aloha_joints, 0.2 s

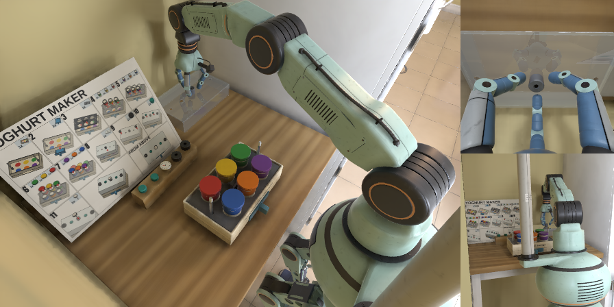R joints 13 57 42 2 72 -74, 651 -150 899, 1 0 -100, 49 87 0, 41, tips 0 -29 146, 25 14 147, -25 14 147. Torso joints 255. Base. Camera 85 437 1527, 34 -53 -78, -81 -59 4
[0.222, 0.991, 0.739, 0.037, 1.256, -1.291, 0.29, 0.000, -0.029, 0.146, 0.025, 0.014, 0.147, -0.025, 0.014, 0.147, 0.255, 0.000, 0.000, 0.000]

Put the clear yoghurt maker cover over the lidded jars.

[0.222, 0.995, 0.745, 0.037, 1.245, -1.291, 0.12, 0.000, -0.016, 0.146, 0.014, 0.008, 0.147, -0.013, 0.008, 0.147, 0.255, 0.000, 0.000, 0.000]
